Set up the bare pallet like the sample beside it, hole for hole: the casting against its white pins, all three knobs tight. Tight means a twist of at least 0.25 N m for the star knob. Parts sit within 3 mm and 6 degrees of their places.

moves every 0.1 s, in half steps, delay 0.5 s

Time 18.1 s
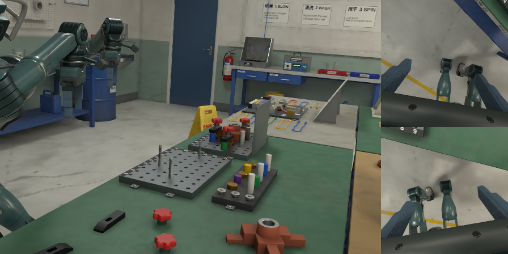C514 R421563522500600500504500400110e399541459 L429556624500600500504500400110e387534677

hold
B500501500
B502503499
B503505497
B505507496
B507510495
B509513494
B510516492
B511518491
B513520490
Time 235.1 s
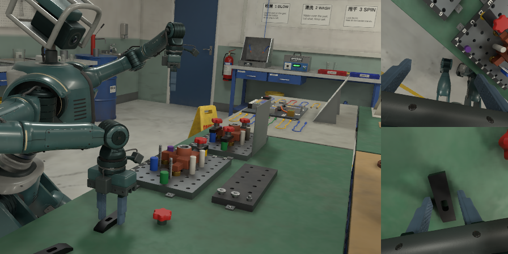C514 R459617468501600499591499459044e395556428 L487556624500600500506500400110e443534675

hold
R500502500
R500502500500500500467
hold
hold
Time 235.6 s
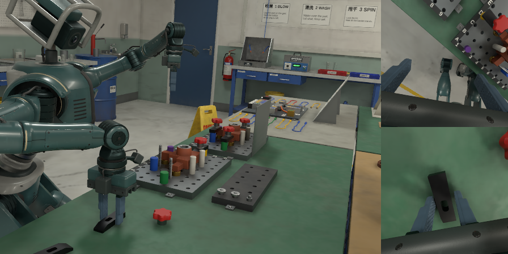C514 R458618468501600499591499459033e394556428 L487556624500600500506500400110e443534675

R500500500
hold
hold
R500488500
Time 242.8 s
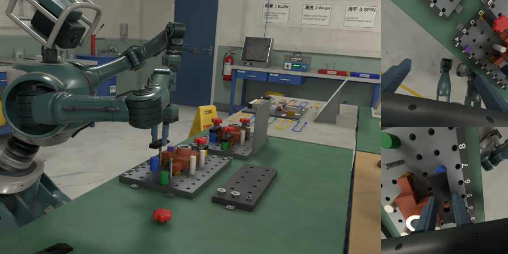C514 R481594558500600501409500542026e475550484 L487556624500600500506500400110e443534675

hold
hold
R498508499
R498516499
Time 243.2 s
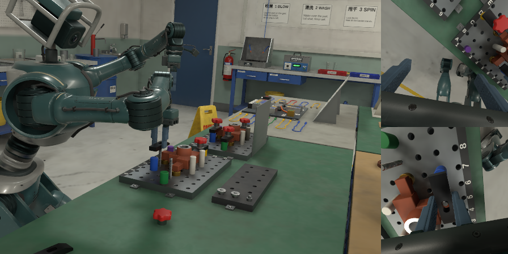C514 R481596558500600501409500542026e475550484 L487556624500600500506500400110e443534675

R498520499
R500520500
R500518500
R502514501
R502510501
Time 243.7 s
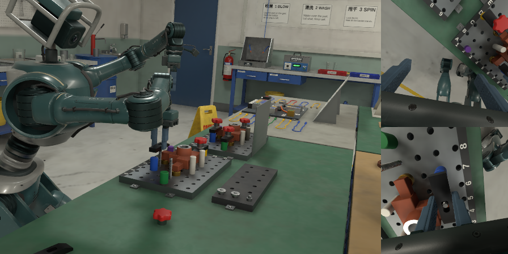C514 R481598558500600501409500542026e475551484 L487556624500600500506500400110e443534675

hold
hold
R500504500500500500515
R500504500500500500514
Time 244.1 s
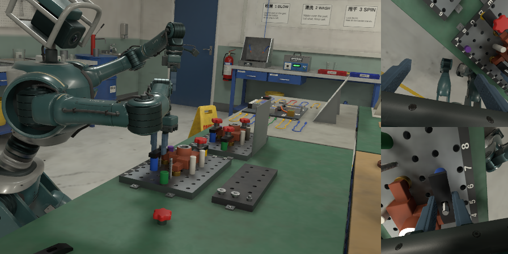C514 R481602558500600501409500542026e475554483 L487556624500600500506500400110e443534675

hold
hold
R500490500
R500474500
R500456500
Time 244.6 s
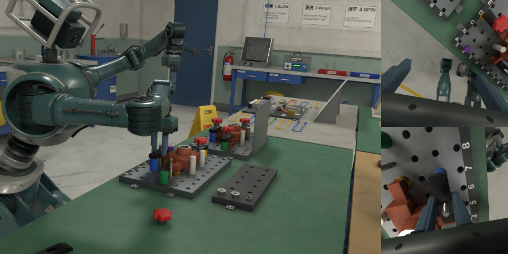C514 R481602558500600501409500542033e475554483 L487556624500600500506500400110e443534675

R498444499
R500452500
R501476498
hold
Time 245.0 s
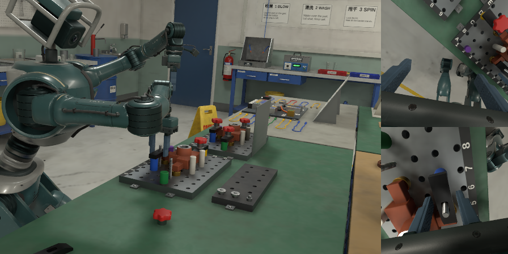C514 R481601558500600501409500542040e475553484 L487556624500600500506500400110e443534675

hold
hold
R495490478500500500504
R491480454500502500500
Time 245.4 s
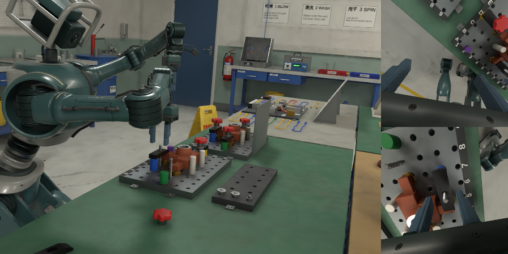C514 R481591558500600501409500542040e474548484 L487556624500600500506500400110e443534675

R488480432
R487488421500504500500
R486498409
R484506402499504502500
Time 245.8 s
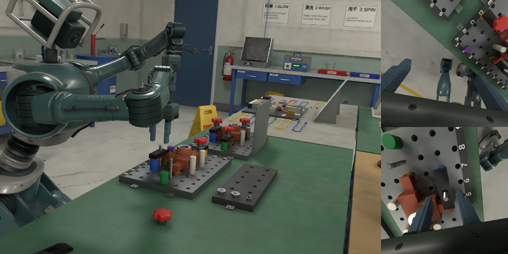C514 R480590556500600501409500542040e474548482 L487556624500600500506500400110e443534675

R485508400500506500500
R484506402500506500500e428506413
R484504404497504501500
R484504404497504501500
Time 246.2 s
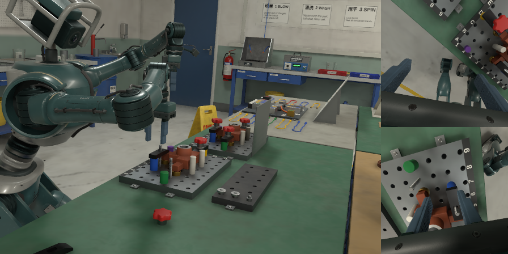C514 R478588539501600501410500544044e467548467 L487556624500600500506500400110e443534675

R485504405500506500500
R486504403500506500500
R484504404499504502500
R480506406499504502500
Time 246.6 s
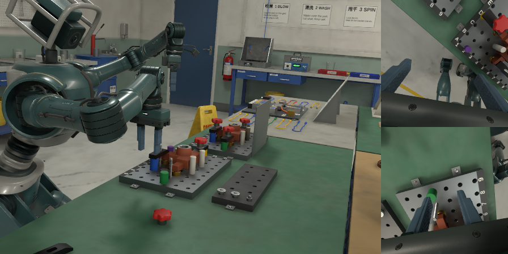C514 R474589518501600501412500547044e452551448 L487556624500600500506500400110e443535675

R473508408498506499500
R466512409498506499500
R457516413499506502500
R451518417499506502500
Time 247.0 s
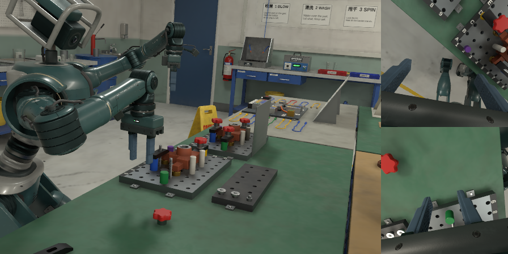C514 R471590497500600501414500550044e433554435 L487556624500600500506500400110e443535675

R448518418500506500500
R448516418500506500500
R449516416500506500500
R451518417498506499500e405508519
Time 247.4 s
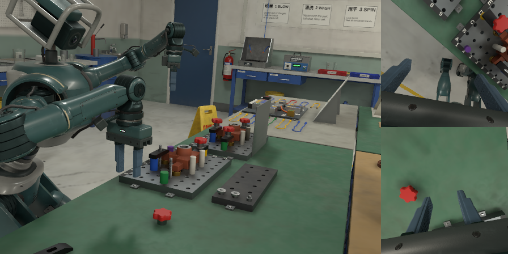C514 R463593478500600501416500554044e409556428 L487556624500600500506500400110e443535675

R451518417497506501500e415510522
R453516418499506502500e425508527 Le502500501
R453516418500506500500e434506528
R452518420500504500500e441504527
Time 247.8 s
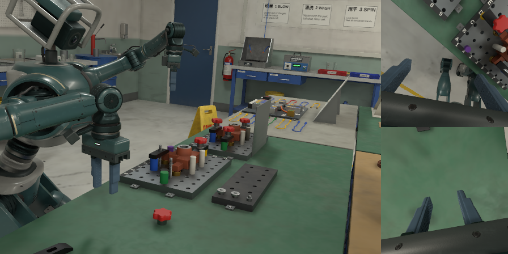C514 R452596460501600501418500558044e384556429 L487556624500600500506500400110e443535675

R458520429499504502500e454504522
R467522443497504501500
R479534461498504499500
R487546481
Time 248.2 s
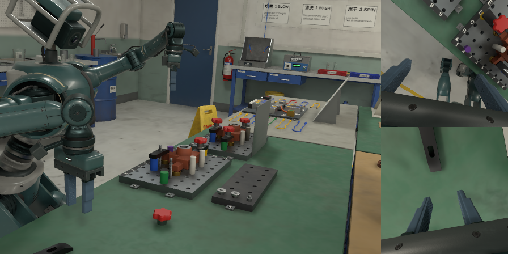C514 R441600442501600501421500561044e368558435 L487556624500600500505500400110e444534675

R495550491
R499548497e499506502
R498538499e500508500 Le496494503
R500526500
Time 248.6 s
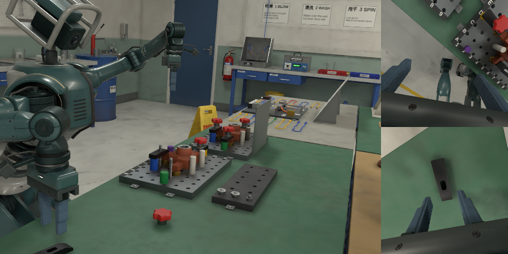C514 R434606429501600501423500564044e360559439 L487556624500600500506500400110e444535675

R500514500
R500506500
hold
hold
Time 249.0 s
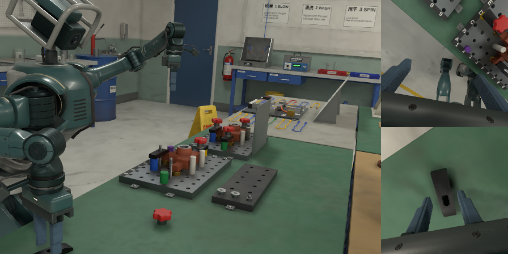C514 R433616428500600501423500564044e359560440 L487556624500600500506500400110e444535675

R499502502500500500494
R497502501500500500489
hold
R498502499
R500502500500500500467
hold
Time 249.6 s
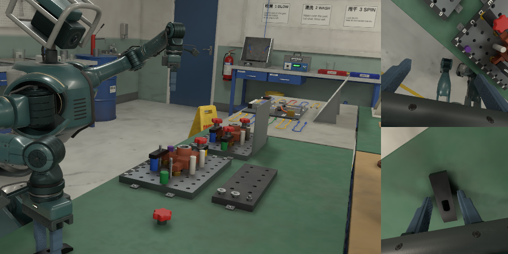C514 R433618428501600501423500564044e359559440 L487556624500600500506500400110e443534675

hold
hold
hold
hold
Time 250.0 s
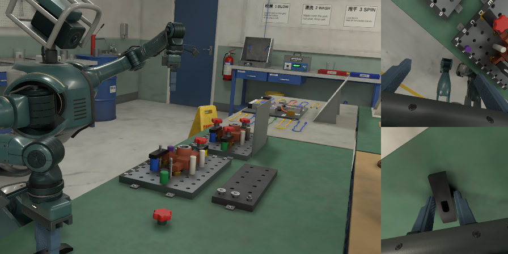C514 R433618428501600501423500564029e358559440 L487556624500600500506500400110e443534675

R500488500
R497474501
R499458502
R505448509e506500496
R518446526500498500500e519502489
R531452546500496500500e528500482
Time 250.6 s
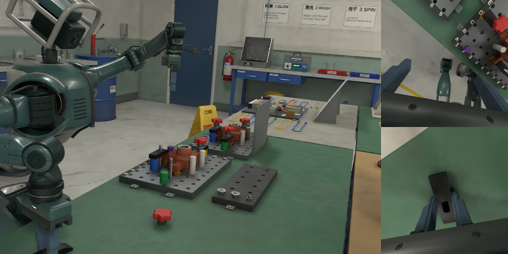C514 R433618428501600501423500564026e358559440 L487556624500600500506500400110e443534675

R542462562500494500500e542496476
R546472571500494500500e555496473
R550478577502494501500
R552478578502494501500
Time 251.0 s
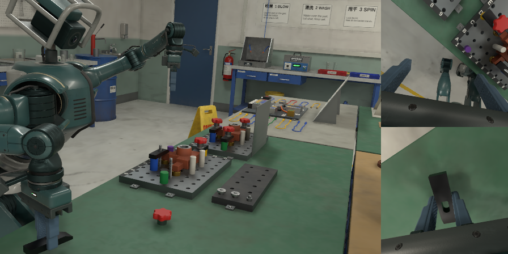C514 R433609430501600500423500564026e360559439 L487556624500600500506500400110e443535675

R552476578500492500500
R552474578500492500500
R553474576500494500500
R553476576500494500500
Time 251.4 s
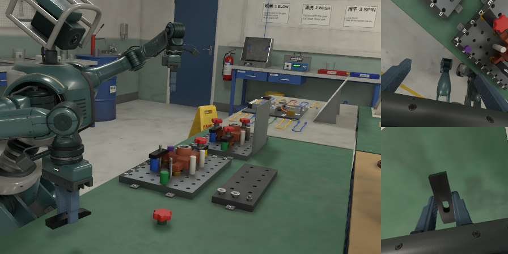C514 R443601443501600500420500560026e371558434 L487556624500600500506500400110e443534675

R552478578501494498500
R550480581501494498500
R549482583500494500500
R546484586500492500500e607488522
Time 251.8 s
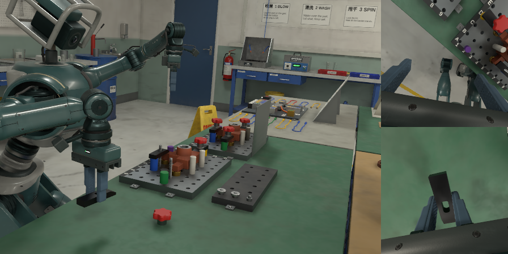C514 R454596460500600500417500556026e390556428 L487556624500600500506500400110e443534675

R543490587e602484528
R542492589501494498500
R540494590502494501500
R537496590502494501500
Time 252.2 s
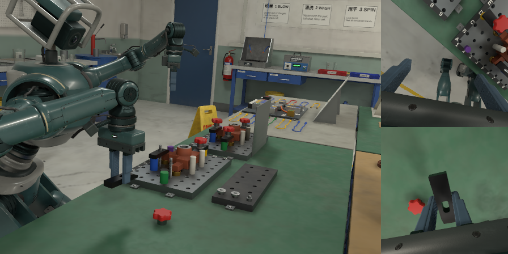C514 R465592477500600500415500552026e414556429 L487556624500600500506500400110e443534675

R537498590501494498500
R537498590501494498500
R534496587501494498500
R533496580500494500500
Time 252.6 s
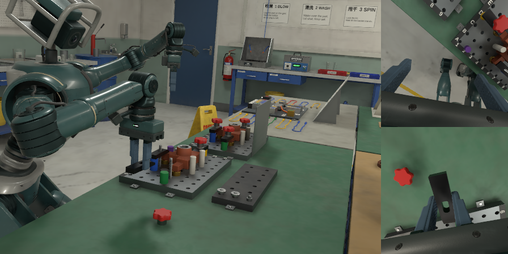C514 R475590496500600500412500548026e437553437 L487556624500600500506500400110e443534675

R530498567e549488556
R526500557501498498500
R519506540501498498500
R510512525
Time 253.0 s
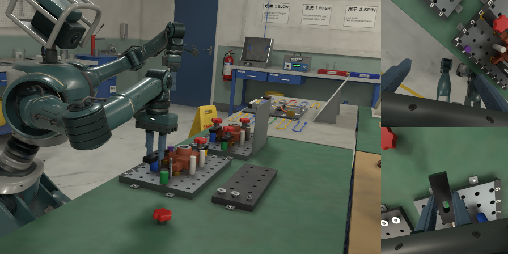C514 R483589516500600500410500544026e455552451 L487556624500600500506500400110e443534675

R506518512500498500500
R503518504
R503512499
R500504500
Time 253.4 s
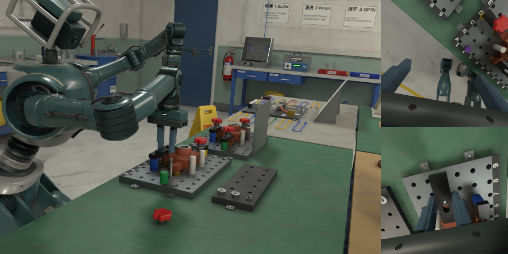C514 R489590530500600500409500542026e464550461 L487556624500600500506500400110e443534675

hold
hold
hold
R502500496
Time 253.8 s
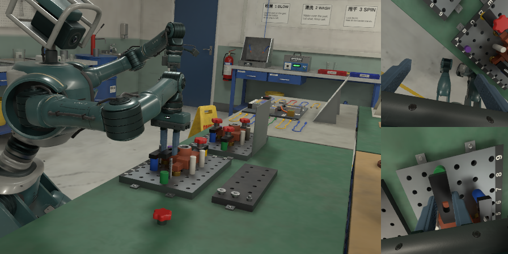C514 R490593532500600500409500541026e465552463 L487556624500600500506500400110e443534675

R503502495
hold
R501500498
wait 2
R500500500
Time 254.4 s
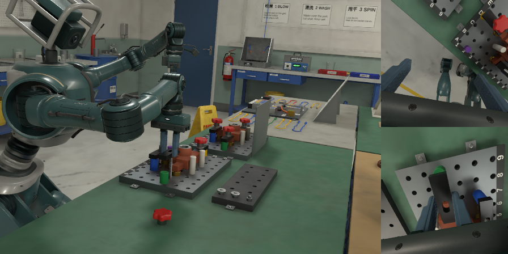C514 R490594531500600500409500541026e465552462 L487556624500600500506500400110e443534675

R503504499
R502506501
R500504500
R500504500
R500506500
R500508500
